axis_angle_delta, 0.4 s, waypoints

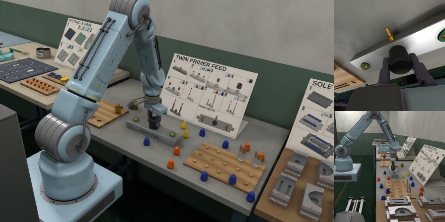R 506 18 65, -1 0 -100, -24 -97 0, 40. Base. Camera -342 -562 662, 76 45 -47, 54 -84 7

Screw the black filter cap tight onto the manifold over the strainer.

position: 0.8 -0.2 -0.2; rotation: -0.01 -0.01 -1.00 18.4; gripper: 3.2
base: 0.0 0.0 0.0
